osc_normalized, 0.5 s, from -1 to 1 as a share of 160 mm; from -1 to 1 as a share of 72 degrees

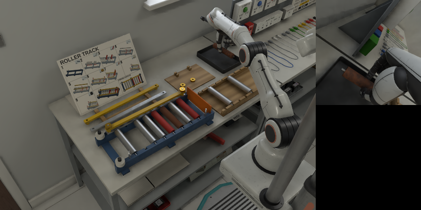R 768 -413 75, -1 2 -100, 2 -100 -2, 11, tips 21 45 176, 22 91 178, 10 64 89, -14 61 79, -31 59 72. Base. Camera -255 830 1106, 58 -42 -70, -59 -81 0

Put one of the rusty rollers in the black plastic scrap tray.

[0.002, -0.010, -0.002, -0.001, -0.002, 0.000, 1.00, 0.000, 0.000, 0.000, 0.000, 0.000, 0.000, 0.000, 0.000, 0.000, 0.000, 0.000, 0.000, 0.000, 0.000, 0.000, 0.000, 0.000, 0.000]
